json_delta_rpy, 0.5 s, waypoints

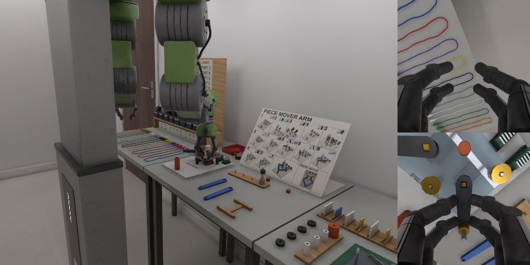R 428 122 69, 0 0 -100, 73 -68 0, 12, tips 18 -13 146, 18 14 146, -18 13 146, -18 -14 146. L 236 550 194, 0 0 -100, -91 42 0, 30, tips 18 23 147, 18 -23 147, -18 -23 146, -18 23 147. Base. Camera -314 -778 480, 59 76 -25, 79 -61 2

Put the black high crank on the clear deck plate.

{"right": {"position": {"x": -0.4, "y": 0.4, "z": -4.8}, "rotation": {"roll": 0.0, "pitch": -0.1, "yaw": 0.0}, "grip": 0.00, "thumb": {"thumb_x": 0.0, "thumb_y": 6.0, "thumb_z": -2.0}, "index": {"index_x": 0.0, "index_y": -9.0, "index_z": -3.0}, "middle": {"middle_x": 0.0, "middle_y": -9.0, "middle_z": -3.0}, "ring": {"ring_x": 0.0, "ring_y": 8.0, "ring_z": -3.0}}, "left": {"position": {"x": -0.1, "y": 0.1, "z": -0.1}, "grip": 0.23, "thumb": {"thumb_x": 0.0, "thumb_y": -0.1, "thumb_z": 0.0}, "index": {"index_x": 0.0, "index_y": -0.1, "index_z": 0.0}, "middle": {"middle_x": 0.0, "middle_y": -0.1, "middle_z": -0.1}, "ring": {"ring_x": 0.0, "ring_y": 0.1, "ring_z": 0.0}}, "base": {"forward": 0.1, "left": 0.1, "turn_left": 0.0}}
